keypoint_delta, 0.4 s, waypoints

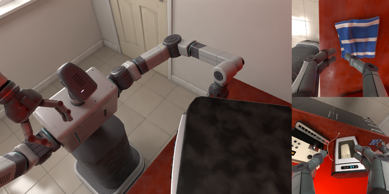R -300 506 300, 47 87 -18, 36 0 93, 69, tips 0 -44 146, 12 43 146, -12 43 147. L 271 896 635, 0 100 0, 81 0 -59, 21, tips 0 20 145, 12 -19 147, -12 -18 147. Camera 1868, -7 78 62, 100 9 0

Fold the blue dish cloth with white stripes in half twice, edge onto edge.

R500500500498500496502500504t500500500i500500500m500500500 L495503493485501482514501517t500500500i500499500m500499500
